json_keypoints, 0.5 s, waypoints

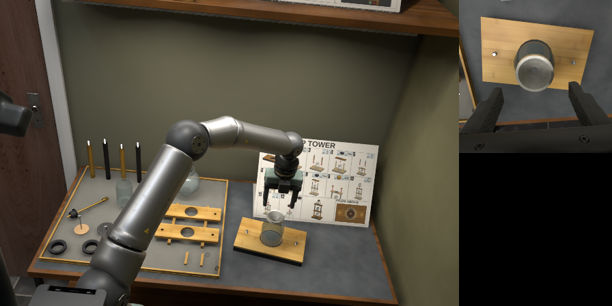R 503 -421 971, 0 0 -100, 0 -100 0, 76. Base. Camera -552 -232 1910, 81 -1 -59, 4 -100 8
{"arm": {"points": [502.9, -420.6, 1091.3, 502.4, -373.3, 971.1, 502.9, -468.8, 971.5]}, "base": [0.0, 0.0, 0.000]}

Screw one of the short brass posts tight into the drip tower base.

{"arm": {"points": [503.1, -420.1, 1140.6, 502.6, -372.8, 1020.4, 503.1, -468.3, 1020.8]}, "base": [0.0, -0.1, 0.000]}
